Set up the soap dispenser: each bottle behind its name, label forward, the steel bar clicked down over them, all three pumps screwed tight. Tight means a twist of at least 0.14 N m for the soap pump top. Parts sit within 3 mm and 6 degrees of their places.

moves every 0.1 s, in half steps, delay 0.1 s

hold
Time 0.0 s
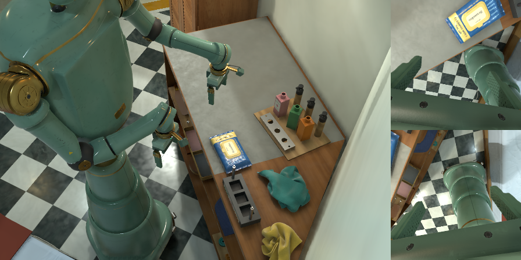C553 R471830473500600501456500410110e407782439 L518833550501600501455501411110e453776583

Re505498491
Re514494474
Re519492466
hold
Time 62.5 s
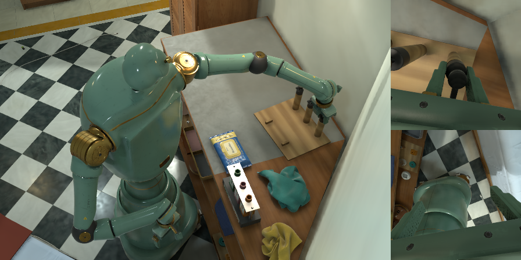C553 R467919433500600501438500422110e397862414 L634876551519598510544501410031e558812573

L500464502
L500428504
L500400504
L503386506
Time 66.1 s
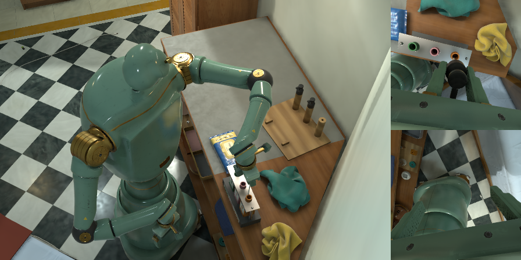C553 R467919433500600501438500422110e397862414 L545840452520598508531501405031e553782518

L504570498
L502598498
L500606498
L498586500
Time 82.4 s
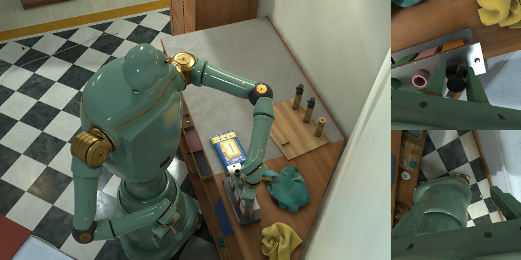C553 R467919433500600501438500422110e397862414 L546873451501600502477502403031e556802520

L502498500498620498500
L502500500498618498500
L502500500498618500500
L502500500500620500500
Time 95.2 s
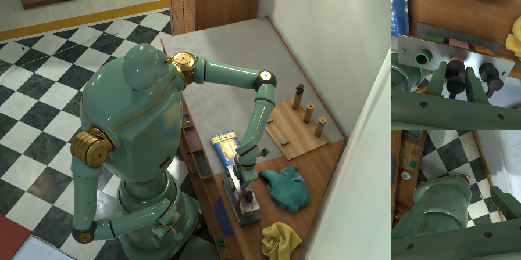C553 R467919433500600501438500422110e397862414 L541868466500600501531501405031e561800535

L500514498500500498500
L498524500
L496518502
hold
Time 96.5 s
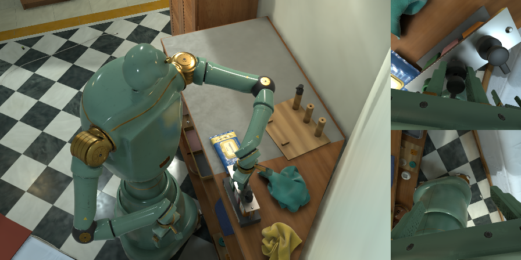C553 R467919433500600501438500422110e397862414 L542872465501600500435501424031e560808535

L498498500500620500500
L498498500500622500500
L498498500500622500500
L498498500500620500500
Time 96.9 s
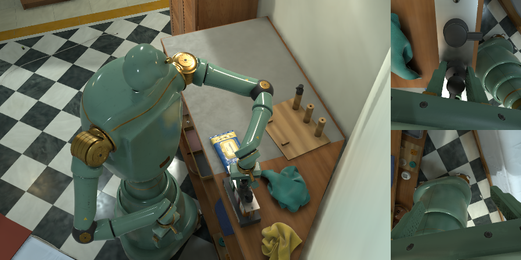C553 R467919433500600501438500422110e397862414 L542872465501600500400501503031e559814535

L498498500500620500500
L498500500500622500500e490532503
L498500500500620500500
L498500500498620500500
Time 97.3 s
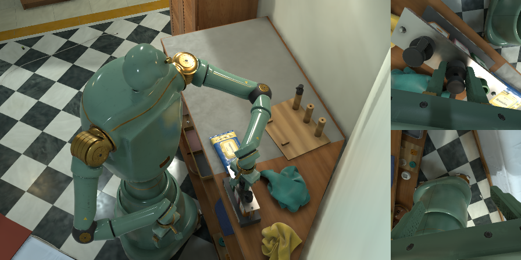C553 R467919433500600501437500422110e397862414 L542872465500600499441501581031e558819535

L498498500498622500500
L498498500500618500500
L500498500500618500500e490528499
L500498500500622502500
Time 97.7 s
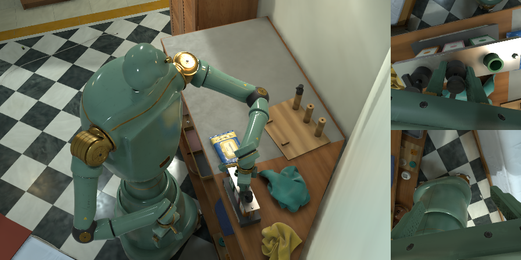C553 R467919433500600501438500422110e397862414 L541872465500600500525501597031e556824535

L500500500498620500500
L500500500498620500500
L500500502500620500500e486530499
L500498500500620500500
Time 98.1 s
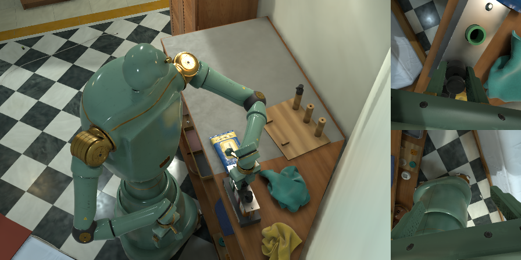C553 R467919433500600501438500422110e397862414 L541872465499600500592501540031e554830535

L500498500500620500500
L500498500500620500500e482530496
L500498502498612500500
L500498502498570500500
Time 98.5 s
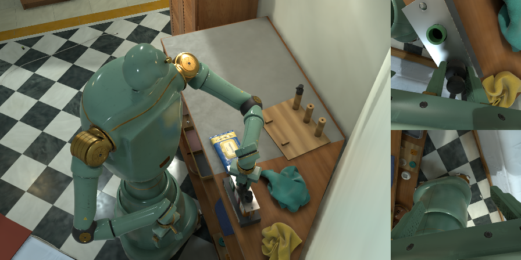C553 R467919433500600501438500422110e397862414 L541872465499600502588501453031e550836534

L500498500500526500530
hold
hold
L498500502500500500500
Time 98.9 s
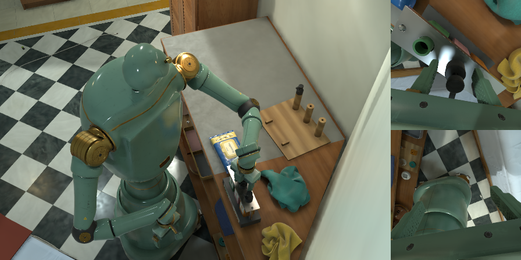C553 R467919433500600501438500422110e397862414 L542872465500600501569501428061e549838534

L498496502500492500500
L498478498500450500500
L498462496500406500500
L498470498500384500500e526450500
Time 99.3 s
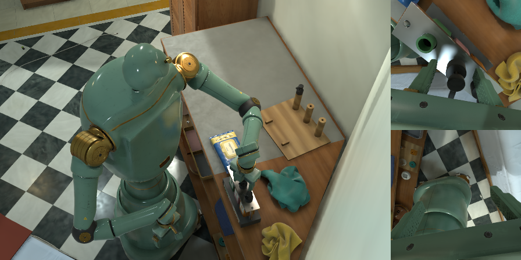C553 R467919433500600501438500422110e397862414 L541870465499600501580501440061e550836534

L498488500500378500500e518464502
L500498502500378500500e514470505
L502498502500380500500
L500500500500380500500
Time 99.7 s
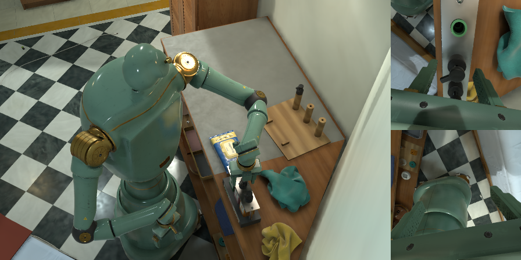C553 R467919433500600501438500422110e397862414 L541867465499600501597501523061e555826534

L500500500500382500500
L500498500500380500500
L500498502500380500500e508476503
L500498502500380500500
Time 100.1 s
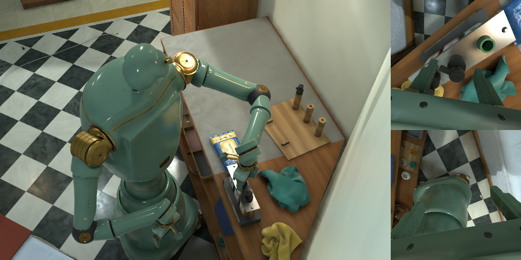C553 R467919433500600501438500422110e397862414 L541867465499600500553501585061e558819535

L498498500500382500500
L498498500500380500500
L500502500500380500494
L500520502500382500500e502492502
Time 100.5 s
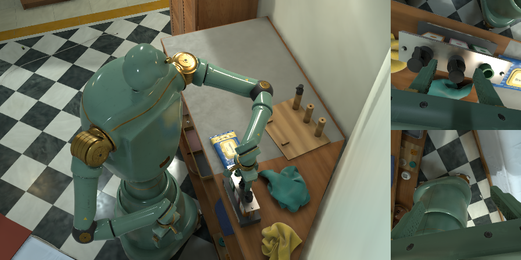C553 R467919433500600501438500422110e397862414 L542867465500600499455501590061e559813535

L500536502500388500500e498506502
L498528502500430500500
hold
L500500502500496500500
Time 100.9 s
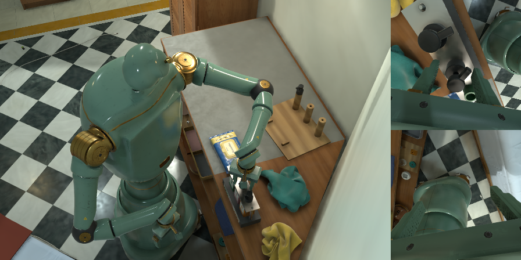C553 R467918433500600501437500422110e397862414 L542872465501600499407501536055e559813535

hold
L500500500
hold
hold
hold
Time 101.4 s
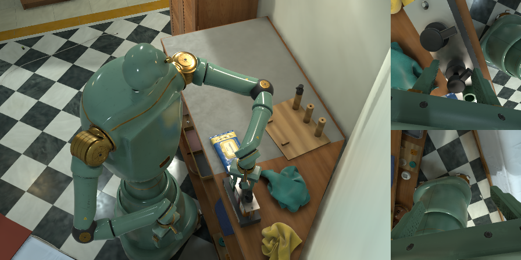C553 R467919433500600501438500422110e397862414 L542872465501600499406501534055e559813535

L500498500500500500460
L498498500500500500460
L498498500500500500460
L500500500500500500469
hold
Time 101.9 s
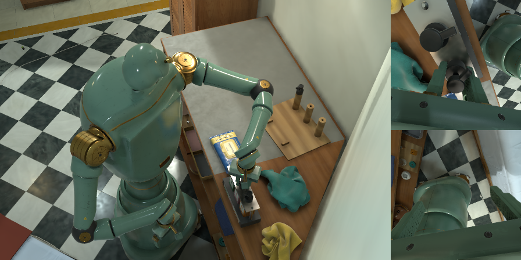C553 R467919433500600501438500422110e397862414 L542872465501600499406501534030e559813535

hold
L498500502500528500500
L498500502500576500500
L498500500500608500500
L498500500500618500500
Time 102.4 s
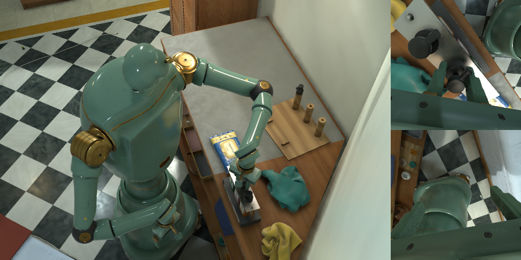C553 R467919433500600501438500422110e397862414 L542872465501600499424501565030e559814535

L498500500500622500500
L498498500500620500500
L498498500500620502500e492528501
L498498500500620502500
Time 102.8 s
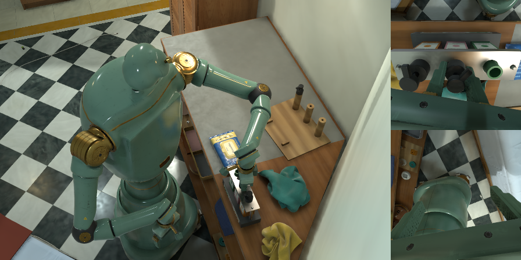C553 R467919433500600501438500422110e397862414 L541872465500600499504501600030e558819536

L498498500500622500500
L498498500500620500500
L498498500500620500500
L498500500500618500500e488530499
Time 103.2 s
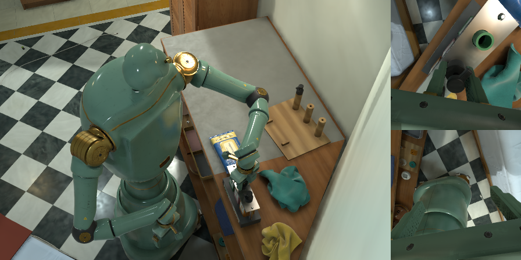C553 R467919433500600501438500422110e397862414 L541872465499600500581501559030e556824536

L498500500500618502500
L498498498500618502500
L498498498498622502500
L498498500498620502500e486532499
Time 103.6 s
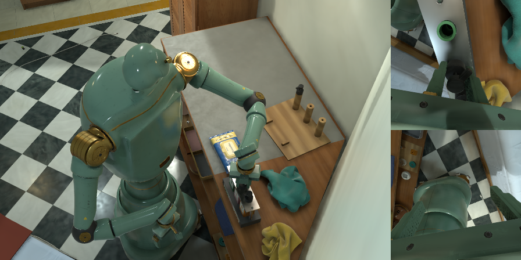C553 R467919433500600501438500422110e397862414 L541873465500600502597501474030e554830535

L498498500498594500500
L498498500500546500500
L498498500500514500531
hold
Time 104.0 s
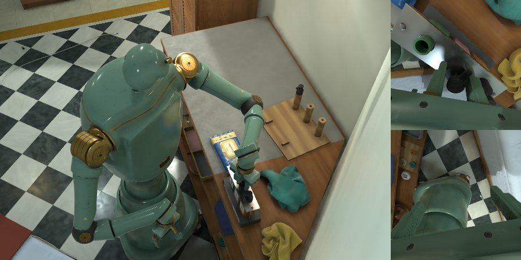C553 R467919433500600501438500422110e397862414 L541873465500600502569501428030e551834535

hold
hold
L500488502500472500500
L500468502500424500500
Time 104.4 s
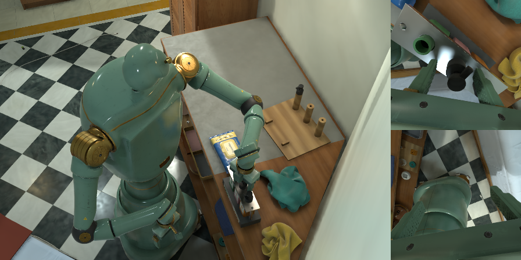C553 R467919433500600501438500422110e397862414 L541872465500600501571501429061e551834535

L500464502500392500500
L498480500500380500500
L500496500500378500500e510472503
L500500500500380500500
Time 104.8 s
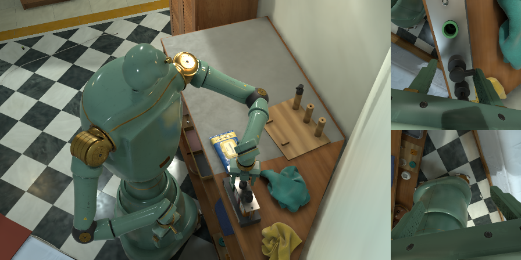C553 R467919433500600501438500422110e397862414 L541867465499600501600501500061e556825535

L500498500500380500500
L500500500500378500500
L500500500498380500500
L500498500498380500500
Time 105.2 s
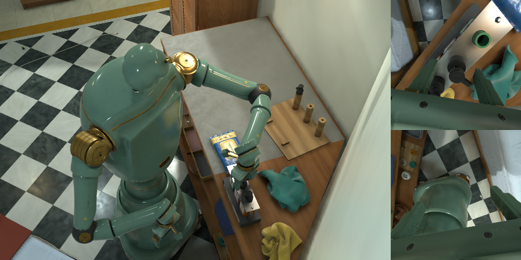C553 R467919433500600501438500422110e397862414 L541867465499600500562501578061e558819535

L500498500500378500500
L500500500500380500500e504478498
L500500500500382500500
L500498500500378502500
